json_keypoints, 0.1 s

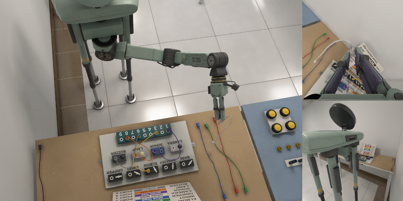R 783 430 428, 86 -9 -50, 32 -67 67, 13. Base. Camera 1098 -32 1533, -38 15 -92, 24 97 6
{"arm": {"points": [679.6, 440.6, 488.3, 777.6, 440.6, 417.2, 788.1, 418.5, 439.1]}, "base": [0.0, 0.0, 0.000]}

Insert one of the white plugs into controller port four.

{"arm": {"points": [690.8, 470.3, 447.6, 791.0, 467.0, 380.9, 797.4, 453.4, 394.2]}, "base": [0.1, 0.2, 0.000]}
